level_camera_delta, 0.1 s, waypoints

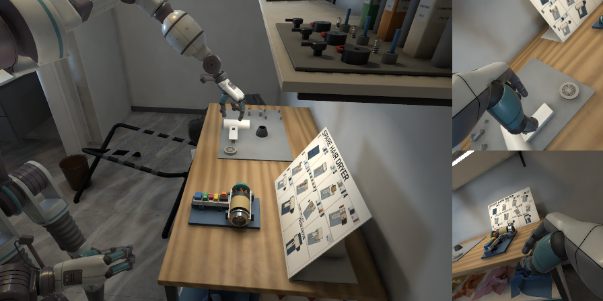R -272 661 481, 40 50 77, 92 -25 -32, 6, tips 22 45 153, 30 71 155, 6 71 154. L 39 589 1179, -2 100 5, -94 -4 35, 37, tips 21 -19 153, 21 -97 155, 9 -55 93. Base. Camera 728, 1 56 83, 100 -2 0

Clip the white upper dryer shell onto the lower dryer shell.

R500500500500500500501t500501499i500500500m500500500 L510510590496472497501t500500500i500501500m500500500 B500500500
